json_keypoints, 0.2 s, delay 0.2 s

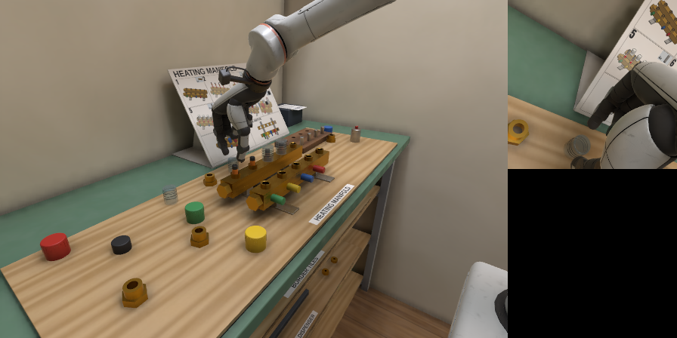R 723 34 66, -1 -1 -100, 99 -12 -1, 27, tips 21 33 176, 21 100 178, 9 62 105, -14 57 94, -30 56 84. Base. Camera 209 499 321, 63 -66 -41, -73 -68 -2
{"arm": {"points": [724.2, 34.9, 186.3, 699.7, 37.1, 66.5, 745.9, 31.4, 66.0], "thumb": [21.3, 33.1, 176.4], "index": [21.5, 100.2, 178.3], "middle": [8.9, 61.8, 105.2], "ring": [-14.2, 57.2, 93.8], "little": [-30.5, 55.7, 84.3]}, "base": [0.0, 0.0, 0.000]}

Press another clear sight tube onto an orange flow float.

{"arm": {"points": [724.3, 34.5, 163.1, 700.2, 36.8, 43.3, 746.2, 31.1, 42.9], "thumb": [21.5, 33.1, 176.4], "index": [20.9, 98.9, 178.2], "middle": [8.8, 62.1, 105.5], "ring": [-14.6, 56.8, 93.3], "little": [-30.2, 55.7, 84.2]}}
